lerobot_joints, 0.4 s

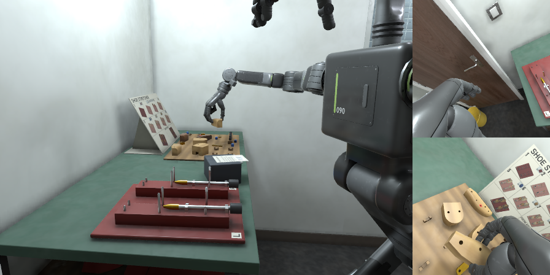R joints 105 103 -97 78 98 -71 -29, 300 -681 155, -17 -1 -99, 99 3 -17, 37, tips 15 21 124, 24 72 125, 7 74 125, -10 42 56, -21 41 52. L joints 135 56 -80 116 98 -105 67, 356 223 445, 0 0 -100, -100 -10 0, 96, tips 15 12 123, 21 -106 124, 4 -106 125, -13 -107 122, -28 -104 102. Torso joints 296. Base. Camera 553 631 361, -15 -96 -22, -99 15 0
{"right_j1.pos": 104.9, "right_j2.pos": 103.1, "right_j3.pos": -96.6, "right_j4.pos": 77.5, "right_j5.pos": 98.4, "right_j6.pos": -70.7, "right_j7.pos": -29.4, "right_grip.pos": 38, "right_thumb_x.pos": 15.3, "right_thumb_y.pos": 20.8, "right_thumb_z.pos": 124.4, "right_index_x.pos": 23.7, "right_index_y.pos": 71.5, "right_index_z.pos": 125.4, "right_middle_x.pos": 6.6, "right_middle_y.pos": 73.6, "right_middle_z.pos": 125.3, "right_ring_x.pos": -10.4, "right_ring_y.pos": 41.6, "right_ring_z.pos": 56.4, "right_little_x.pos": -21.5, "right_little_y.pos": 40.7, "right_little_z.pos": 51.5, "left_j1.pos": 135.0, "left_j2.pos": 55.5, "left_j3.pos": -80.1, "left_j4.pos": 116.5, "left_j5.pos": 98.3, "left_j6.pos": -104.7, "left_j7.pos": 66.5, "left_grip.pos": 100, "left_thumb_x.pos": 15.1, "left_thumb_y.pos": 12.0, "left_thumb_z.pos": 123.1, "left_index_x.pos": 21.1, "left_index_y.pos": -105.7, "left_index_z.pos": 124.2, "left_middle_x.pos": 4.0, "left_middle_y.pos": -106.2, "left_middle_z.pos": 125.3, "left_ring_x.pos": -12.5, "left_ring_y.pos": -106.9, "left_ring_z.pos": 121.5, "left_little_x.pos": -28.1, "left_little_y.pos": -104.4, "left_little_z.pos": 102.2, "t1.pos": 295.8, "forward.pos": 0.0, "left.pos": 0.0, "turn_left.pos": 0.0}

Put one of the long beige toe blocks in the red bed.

{"right_j1.pos": 107.0, "right_j2.pos": 99.3, "right_j3.pos": -100.7, "right_j4.pos": 90.9, "right_j5.pos": 99.2, "right_j6.pos": -68.5, "right_j7.pos": -25.4, "right_grip.pos": 23, "right_thumb_x.pos": 19.2, "right_thumb_y.pos": 58.6, "right_thumb_z.pos": 110.5, "right_index_x.pos": 21.9, "right_index_y.pos": 51.2, "right_index_z.pos": 119.5, "right_middle_x.pos": 5.4, "right_middle_y.pos": 53.2, "right_middle_z.pos": 118.0, "right_ring_x.pos": -10.4, "right_ring_y.pos": 43.7, "right_ring_z.pos": 55.4, "right_little_x.pos": -21.5, "right_little_y.pos": 41.7, "right_little_z.pos": 50.5, "left_j1.pos": 135.0, "left_j2.pos": 55.5, "left_j3.pos": -80.1, "left_j4.pos": 116.5, "left_j5.pos": 98.3, "left_j6.pos": -104.6, "left_j7.pos": 66.6, "left_grip.pos": 100, "left_thumb_x.pos": 15.0, "left_thumb_y.pos": 12.0, "left_thumb_z.pos": 123.1, "left_index_x.pos": 21.1, "left_index_y.pos": -105.6, "left_index_z.pos": 124.2, "left_middle_x.pos": 4.0, "left_middle_y.pos": -106.2, "left_middle_z.pos": 125.3, "left_ring_x.pos": -12.6, "left_ring_y.pos": -106.9, "left_ring_z.pos": 121.5, "left_little_x.pos": -28.1, "left_little_y.pos": -104.4, "left_little_z.pos": 102.2, "t1.pos": 296.0, "forward.pos": 0.0, "left.pos": 0.0, "turn_left.pos": 0.0}
